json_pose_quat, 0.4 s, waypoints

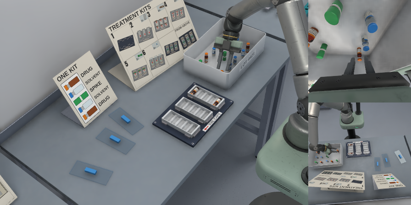R 483 -125 63, -17 59 -79, -96 -28 0, 28. Camera -238 1083 1312, 48 -50 -72, -77 -64 -6
{"arm": {"position": [0.483, -0.125, 0.063], "rotation": [0.194, -0.758, 0.567, 0.259], "gripper": 0.028}}

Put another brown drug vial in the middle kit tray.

{"arm": {"position": [0.483, -0.125, 0.039]}}
